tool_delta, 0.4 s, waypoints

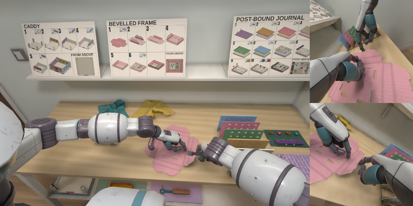R 203 806 467, -3 99 -13, 23 14 96, 0, tips 44 96 117, 52 136 148, 7 50 80. L 54 837 575, 7 100 2, -96 7 -26, 0, tips 45 -96 117, 41 -126 153, 8 -50 80. Base. Camera 1653, -3 65 76, 100 5 0

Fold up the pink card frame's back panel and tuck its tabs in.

R497501523497500499500t500500500i489500501m500500500 L507497489496499500500t500500500i499491497m500500500 B500500500
